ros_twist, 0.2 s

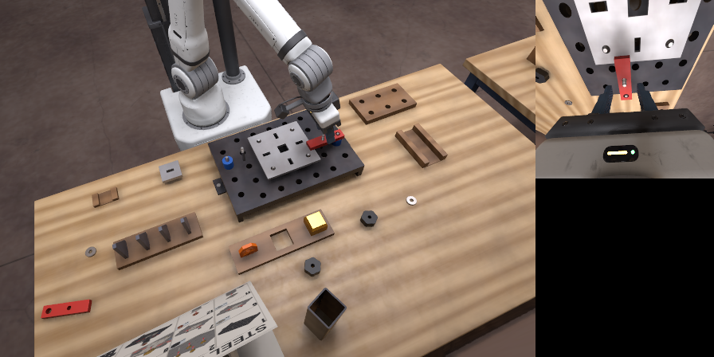R 435 249 889, 0 26 -97, -100 0 0, 44. Base. Camera 909 -76 1522, -53 17 -83, 38 92 -5

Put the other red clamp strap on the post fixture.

twist: {linear: {x: 0.029, y: -0.140, z: 0.102}, angular: {x: -0.04, y: 0.01, z: -0.04}}
gripper: {position: 0.044}
cmd_vel: {linear: {x: 0.000, y: 0.000}, angular: {z: 0.00}}
